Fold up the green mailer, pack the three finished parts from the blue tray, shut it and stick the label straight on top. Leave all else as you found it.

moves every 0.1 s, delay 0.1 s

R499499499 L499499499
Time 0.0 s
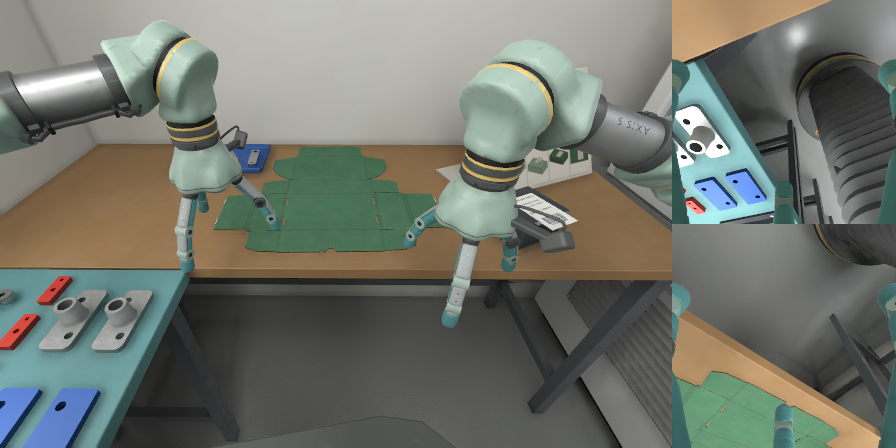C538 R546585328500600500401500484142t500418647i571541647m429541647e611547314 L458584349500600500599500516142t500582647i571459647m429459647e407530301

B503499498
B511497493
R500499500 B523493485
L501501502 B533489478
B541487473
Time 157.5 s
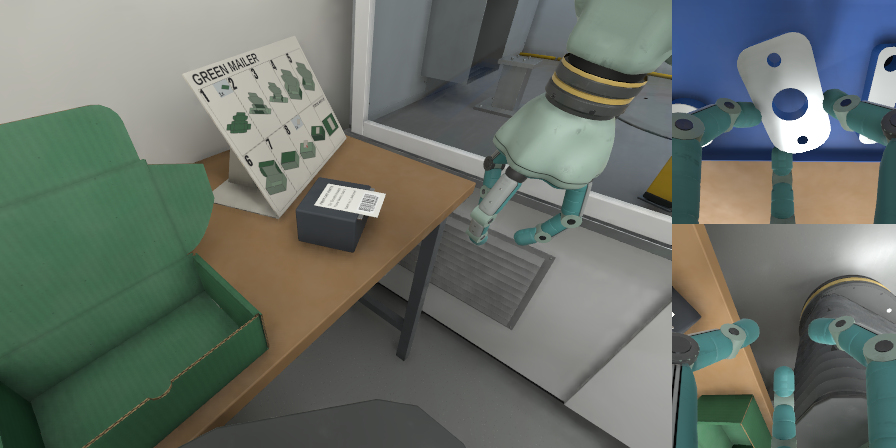C538 R551560323491598515507516401043t500470646i526515647m475515647e619530303 L310587285500600500521500598046t500540647i520485644m476484644e361539237

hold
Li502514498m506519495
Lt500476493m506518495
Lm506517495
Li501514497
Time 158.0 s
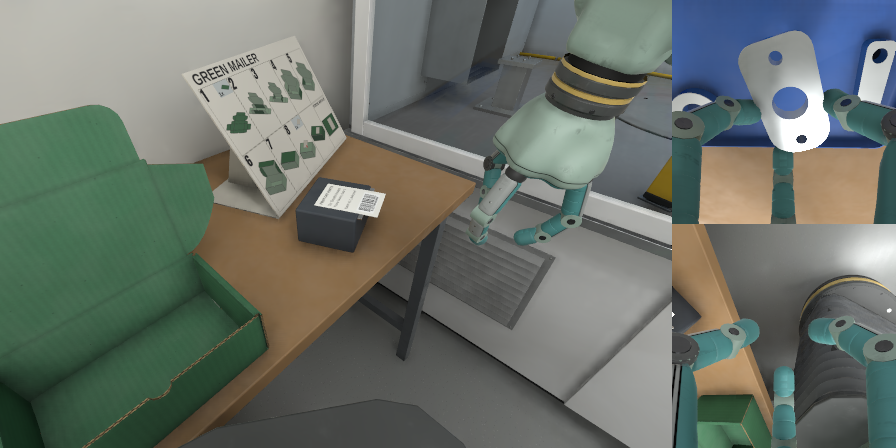C538 R551560323491598515507516401043t500470646i526515647m475515647e619530303 L311584285500600500521500598048t500540647i523486645m475485645e361538238

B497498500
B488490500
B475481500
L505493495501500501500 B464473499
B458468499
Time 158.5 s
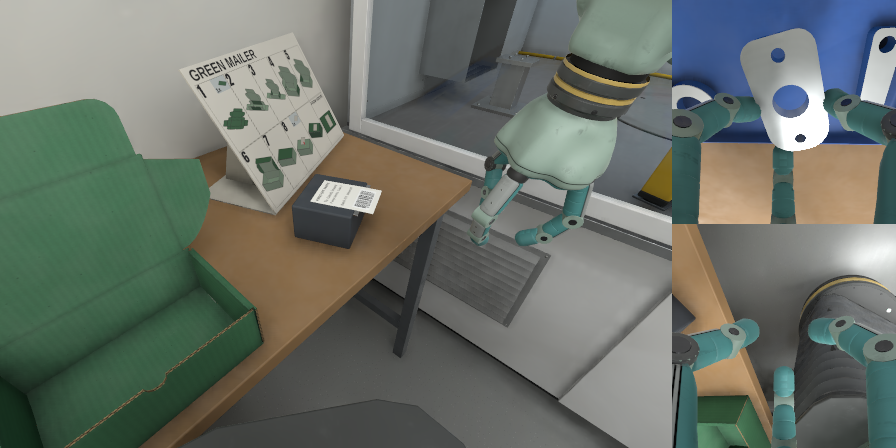C539 R552560323492599515507515401043t500470646i526515647m475515647e624530298 L311584284501600499521501598048t500540647i524486645m476485645e365538233

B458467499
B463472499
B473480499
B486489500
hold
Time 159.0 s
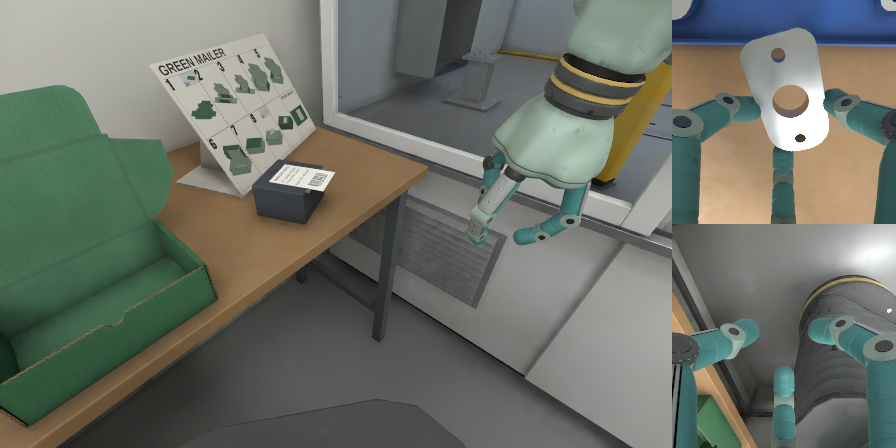C538 R550560324491598516507516402043t500470646i526515647m475515647e618531304 L310583285500600500521500598048t500540647i524486645m476485645e360538239

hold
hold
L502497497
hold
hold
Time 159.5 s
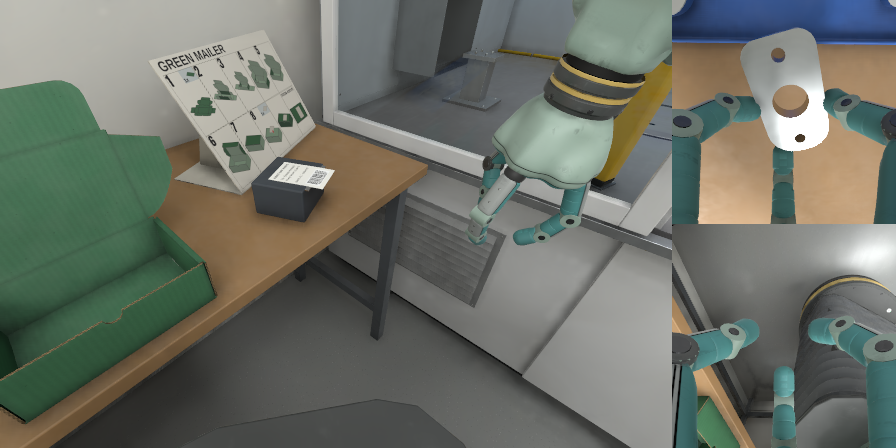C538 R551560323492598515507516401043t500470646i526515647m475515647e620530303 L310584285500600500521500598048t500540647i524487645m476485645e362538237

hold
hold
hold
hold
hold
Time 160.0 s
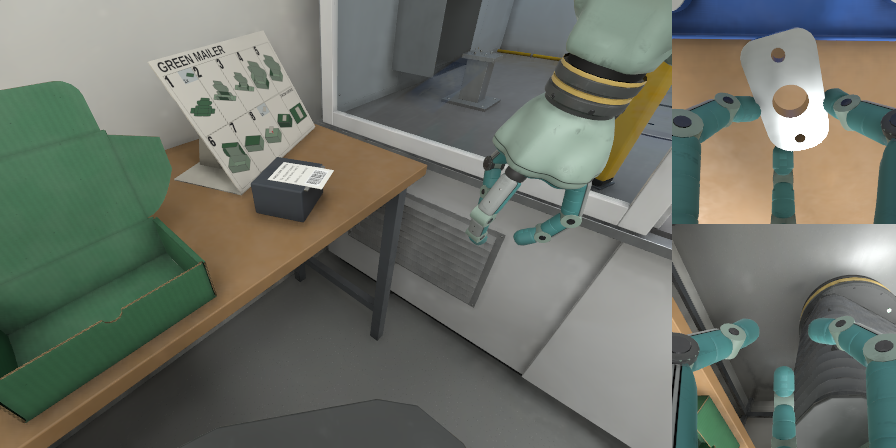C538 R551560323491598515507516401043t500470646i526515647m475515647e619530303 L311584285500600500521500598048t500540647i524487645m476485645e361538237

Lt500475492m505516496
hold
L511497500500495500500
L524497500500488500500
L543496500500479500500
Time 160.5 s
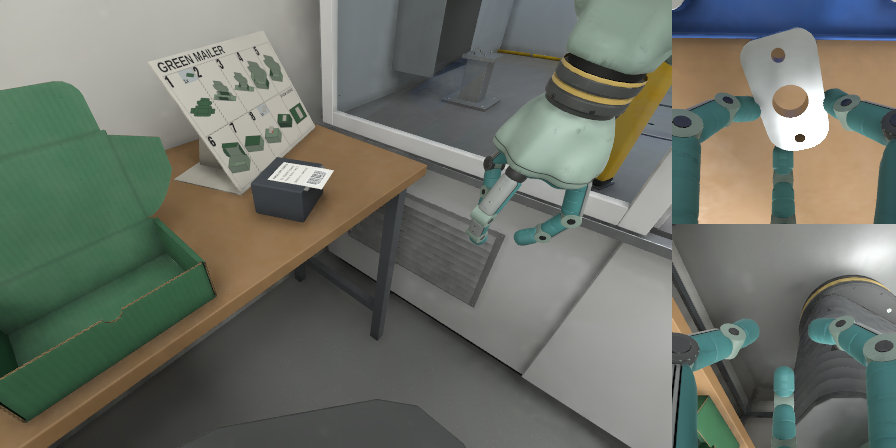C538 R551560323491598515507516401043t500470646i526515647m475515647e619530303 L311584285500600500520500598048t500540647i524486645m475485645e361538237

L558495500500471500500
L570494500500464500500
L579492500500459500500
L585491498500455500500
L588491497501454500500
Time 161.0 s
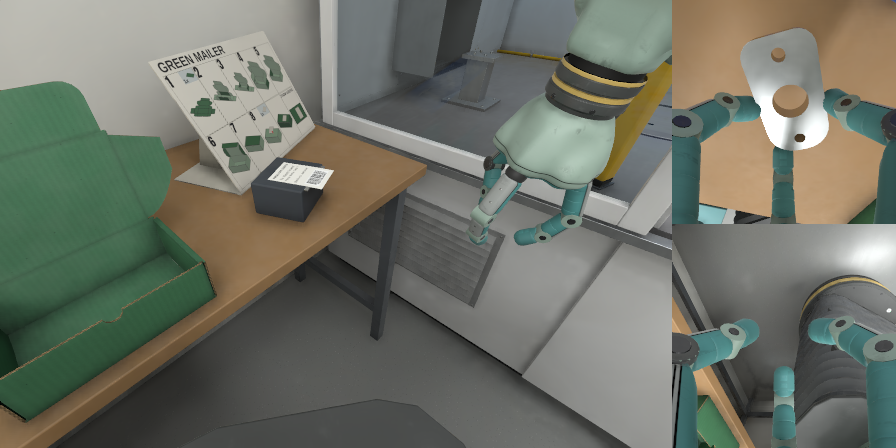C538 R551560324491598515507516401043t500470646i526515647m475515647e619530303 L337582286499600500473500596048t500540647i525487645m476485645e359547222

L587491496501454499500
L584491496500456499500
L580490496500457498500
L576489500500458498500
L572488504500459498500
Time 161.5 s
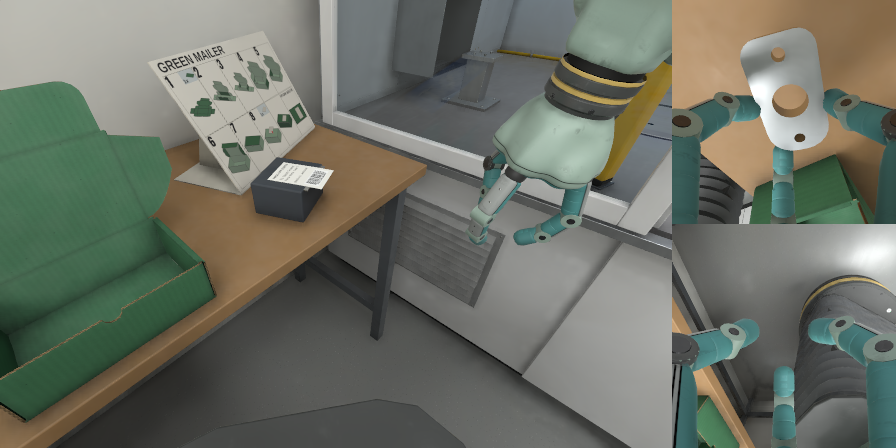C538 R551560324491598515507516401043t500470646i526515647m475515647e619530303 L369579285499600501424499565048t500540647i525487645m476485645e358549221

L569488512499459499500
L565490527499458499500e508470550
L562492543500457499500e513470564
L560495557500459498500e520471575
L558497565501463498500e525478579
